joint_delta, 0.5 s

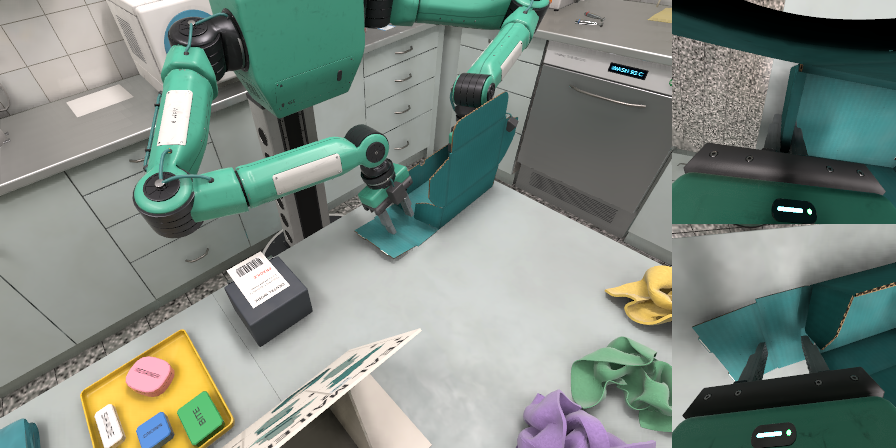R joints 69 33 -86 115 -119 74 -104, 516 -35 27, 21 25 -94, -13 96 23, 50. L joints 76 54 -94 123 -111 81 -102, 476 228 22, 8 2 -100, 13 -99 -1, 9. Torso joints 652. Camera 997 -460 625, -64 35 -68, 55 83 -10

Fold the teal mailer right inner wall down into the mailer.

R520462490492498549524499 L499496496498495504503495
